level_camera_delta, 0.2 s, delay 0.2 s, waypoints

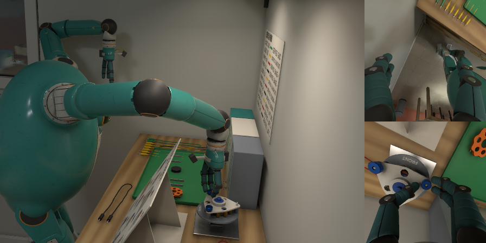R 133 592 1117, 0 100 0, -31 0 95, 23, tips 0 -21 145, 12 19 147, -12 20 147. L -315 393 1760, 0 100 0, 34 0 -94, 126, tips 0 75 145, 12 -74 147, -12 -74 147. Base. Camera 691, 2 31 95, 100 -7 0

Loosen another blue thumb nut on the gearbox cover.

R499500499500497500490t500505500i500495500m500495500 L500500500499500500500 B500500500
